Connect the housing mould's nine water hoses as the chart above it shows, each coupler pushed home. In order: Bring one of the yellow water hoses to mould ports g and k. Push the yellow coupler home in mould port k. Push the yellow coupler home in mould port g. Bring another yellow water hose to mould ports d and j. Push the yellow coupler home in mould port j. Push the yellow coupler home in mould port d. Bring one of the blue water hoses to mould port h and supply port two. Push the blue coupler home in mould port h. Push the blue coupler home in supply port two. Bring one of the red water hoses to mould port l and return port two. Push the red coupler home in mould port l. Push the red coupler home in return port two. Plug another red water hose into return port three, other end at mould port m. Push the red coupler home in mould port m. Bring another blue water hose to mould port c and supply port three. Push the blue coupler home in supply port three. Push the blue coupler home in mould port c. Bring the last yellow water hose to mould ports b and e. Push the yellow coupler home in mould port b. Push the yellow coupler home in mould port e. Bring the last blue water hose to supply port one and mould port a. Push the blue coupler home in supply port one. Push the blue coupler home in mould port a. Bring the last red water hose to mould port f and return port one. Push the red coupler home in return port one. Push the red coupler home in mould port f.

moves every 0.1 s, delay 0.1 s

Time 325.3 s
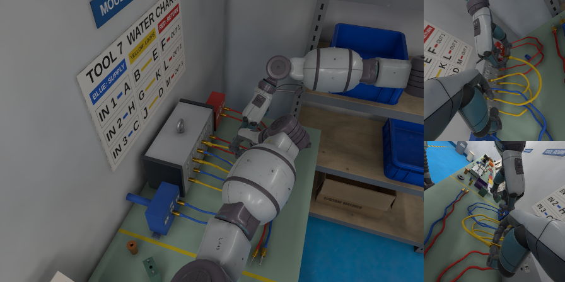C547 R532703449481598505442493419001t527541634i529569635m509555578e660638445 L521696409462591484540501408012t524465633i526419636m509446593e498649291

B527486527
hold
hold
hold
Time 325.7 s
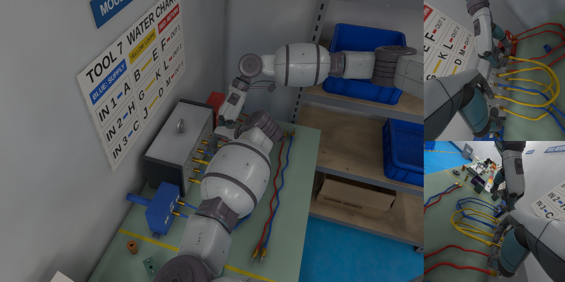C547 R512706454482598502449493415001t527541634i529569635m509555578e643638457 L504699413465591480547499412012t524464633i526419636m509446593e493650292

hold
hold
hold
hold
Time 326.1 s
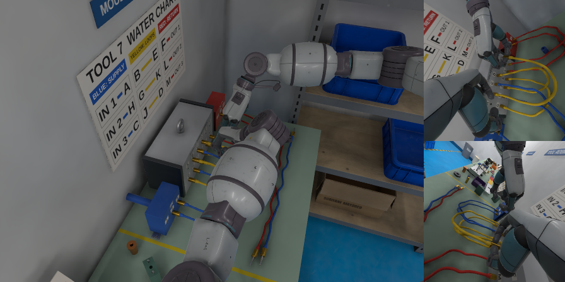C547 R516703451481598504448493415001t527541634i529569635m509555578e644638456 L508696410464591481547501412012t524465633i526419636m509446593e493649291

hold
hold
hold
R500500500 L500500500
